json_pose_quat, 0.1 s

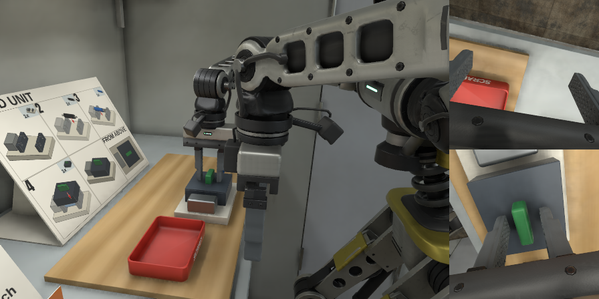R 440 25 81, 0 0 -100, 100 0 0, 36. L 318 302 142, 0 0 -100, 0 100 0, 110. Base. Camera 308 673 376, 14 -93 -33, -99 -16 3
{"right": {"position": [0.440, 0.025, 0.081], "rotation": [0.000, -0.707, -0.707, -0.001], "gripper": 0.036}, "left": {"position": [0.318, 0.302, 0.142], "rotation": [0.000, -0.001, 1.000, 0.000], "gripper": 0.110}, "base": [0.000, 0.000, 0.000]}

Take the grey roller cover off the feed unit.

{"right": {"gripper": 0.000}}
